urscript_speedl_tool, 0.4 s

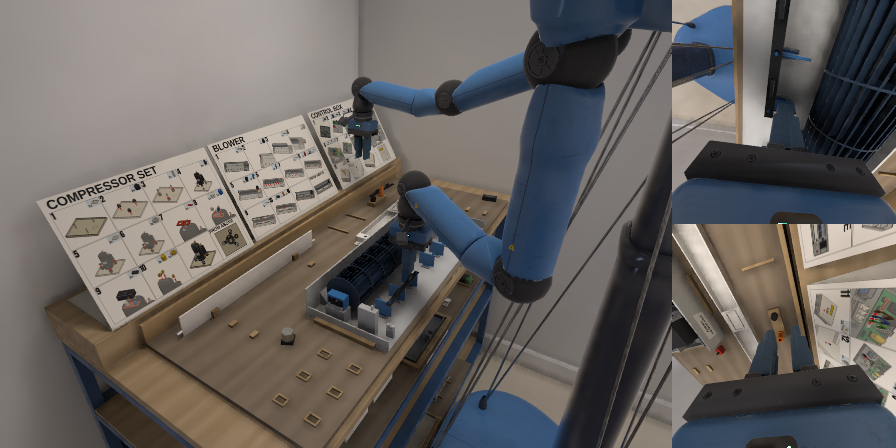R 84 460 1408, 1 100 0, -77 1 63, 22. L 173 594 892, 0 100 0, -83 0 56, 0. Base. Camera 666, -1 46 89, 100 2 0

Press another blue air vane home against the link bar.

speedl(in_tool([0.000, 0.000, 0.000, 0.00, 0.00, 0.00]), a=5) # right
rq_move(196) # right
speedl(in_tool([-0.002, -0.002, 0.011, 0.00, 0.00, 0.00]), a=5) # left
rq_move(255) # left
set_base([0.000, 0.000, 0.000])
